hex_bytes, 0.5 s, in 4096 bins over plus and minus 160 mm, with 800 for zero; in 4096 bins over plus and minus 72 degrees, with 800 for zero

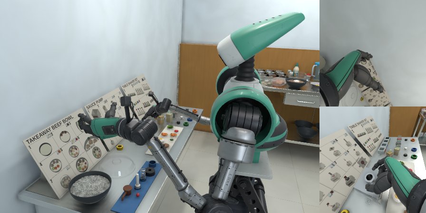R -84 629 1490, -70 70 16, 23 0 97, 34, tips 15 13 124, 15 80 125, 7 43 68, -10 42 58, -22 40 53. L -204 326 814, -34 -10 94, 91 -28 30, 96, tips 15 12 123, 21 -106 124, 4 -106 125, -13 -107 122, -28 -104 102. Base. Camera 797, 0 35 94, 100 -1 0

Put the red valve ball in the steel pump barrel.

6572D96A98807EB784A377FB8318077FC7D680C80080F8348027F682F7FA7F5826800800800800800800000800800800800800800800800800800800800800800800800800800
